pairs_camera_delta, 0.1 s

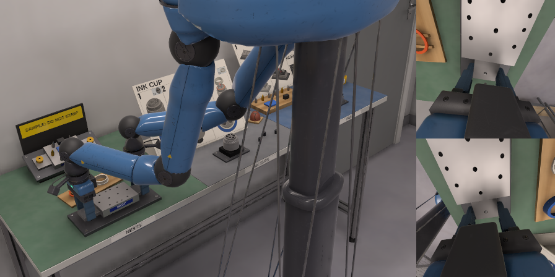R -226 159 1608, 6 87 50, -62 -36 70, 52. L -379 227 1506, 5 86 50, 63 36 -69, 52. Base. Camera 968, -5 -87 -50

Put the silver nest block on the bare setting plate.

R: position x=+1 y=+6 z=+4 rotation rx=+0.1 ry=-0.3 rz=+0.5 grip=-10 | L: position x=+1 y=+8 z=+4 rotation rx=-0.8 ry=-0.3 rz=+0.5 grip=-10 | base forward=+0 left=+0 turn_left=+0.0
